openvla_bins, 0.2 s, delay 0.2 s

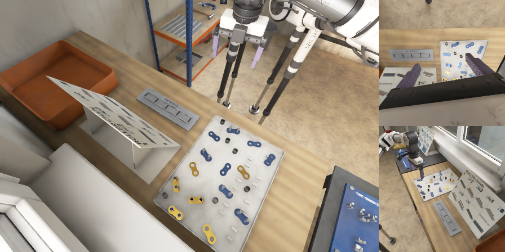R 137 -207 538, 0 51 86, 92 33 -20, 110. Base. Camera 1473, 0 -51 -86

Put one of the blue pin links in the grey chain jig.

128 128 128 128 128 128 255 144 156 119
